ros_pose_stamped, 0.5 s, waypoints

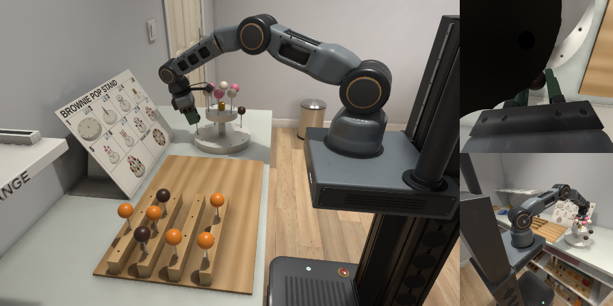R 576 -221 100, -30 -11 -95, -24 97 -4, 33. Base. Camera 295 760 539, 13 -85 -50, -99 -14 -1
pose: {position: {x: 0.5763, y: -0.2208, z: 0.1002}, orientation: {x: 0.114, y: -0.980, z: 0.037, w: 0.156}}
gripper: {position: 0.0325}
base: {forward: 0.0000, left: 0.0000, turn_left: 0.000}

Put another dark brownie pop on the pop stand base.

pose: {position: {x: 0.5762, y: -0.2206, z: 0.1002}, orientation: {x: 0.114, y: -0.980, z: 0.036, w: 0.156}}
gripper: {position: 0.0475}
